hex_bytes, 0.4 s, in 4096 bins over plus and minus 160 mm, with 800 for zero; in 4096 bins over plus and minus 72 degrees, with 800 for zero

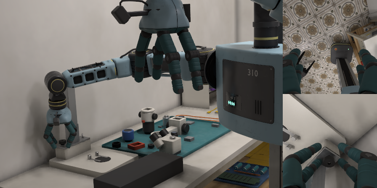R -303 481 1539, -2 99 14, -100 -1 -8, 31, tips 18 -24 131, 19 24 131, -19 25 131, -19 -25 131. L 36 137 771, 0 100 0, -47 0 88, 112, tips 19 66 131, 19 -66 131, -19 -66 131, -19 66 131. Base. Camera 567, -1 20 98, 100 5 0

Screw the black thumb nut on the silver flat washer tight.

8017FB7FF7F57FA7DCB7A8008008008008008008007F080480080F8027FF7FF800800800800000800800800800800800800800800800800800800800800
